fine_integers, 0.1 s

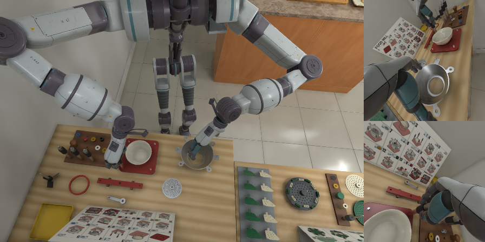R 521 -362 133, -12 -11 -99, 80 -60 -3, 16, tips 20 39 153, 34 77 154, 9 75 153. L 513 60 128, 5 10 -99, -51 86 6, 119, tips 22 28 143, 30 -144 144, 6 -144 146. Base. Camera 910 -154 1113, -49 11 -87, 17 99 3
52128,-36153,13286,27571,13865,-2365,1609,2037,3942,15293,3386,7693,15413,880,7489,15342,51292,6015,12752,-8143,29507,1289,11900,2152,2791,14336,3031,-14390,14436,585,-14393,14605,0,0,0

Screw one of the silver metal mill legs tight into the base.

52365,-36193,13221,30564,5752,-2772,96,2280,5320,14901,3266,7069,15236,863,7098,15190,51302,5938,12708,-8143,29520,1275,11900,2144,2806,14327,2988,-14422,14373,594,-14404,14644,14,-8,0
